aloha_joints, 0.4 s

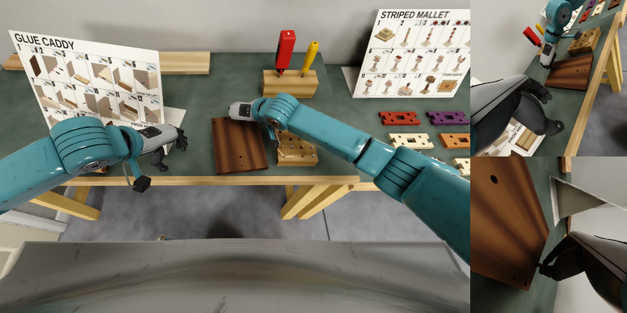R joints 48 20 -66 82 28 -37 -31, 572 -28 844, 63 -11 -77, 17 99 0, 0, tips 15 39 124, 16 58 126, 7 44 67. L joints 29 52 -48 140 31 -75 38, 361 156 929, 1 0 -100, -87 50 -1, 52, tips 15 -14 124, 21 -80 125, 4 -81 125. Torso joints 347. Base. Head 0 62. Camera 119 0 1384, 47 0 -88, 0 -100 0
[0.505, 0.914, -0.834, 2.437, 0.544, -1.304, 0.665, 0.54, 0.015, -0.014, 0.124, 0.021, -0.080, 0.125, 0.004, -0.081, 0.125, 0.839, 0.355, -1.154, 1.431, 0.492, -0.642, -0.547, 0.00, 0.015, 0.039, 0.124, 0.016, 0.058, 0.126, 0.007, 0.044, 0.067, 0.347, 0.000, 0.000, 0.000, -0.001, 1.081]

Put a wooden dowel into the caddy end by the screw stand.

[0.506, 0.914, -0.834, 2.436, 0.545, -1.304, 0.664, 0.54, 0.015, -0.013, 0.124, 0.021, -0.080, 0.126, 0.004, -0.080, 0.125, 0.839, 0.349, -1.156, 1.415, 0.493, -0.632, -0.551, 0.00, 0.015, 0.045, 0.122, 0.017, 0.053, 0.124, 0.007, 0.044, 0.067, 0.347, 0.000, 0.000, 0.000, -0.002, 1.080]
